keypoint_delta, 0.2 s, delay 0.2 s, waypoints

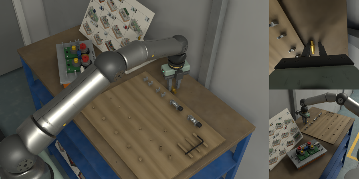R 172 1026 1050, 0 100 0, 94 0 35, 28. Base. Camera 1040, 0 71 71, 100 0 0

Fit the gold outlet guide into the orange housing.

R502500493500500500500500500 B500501500
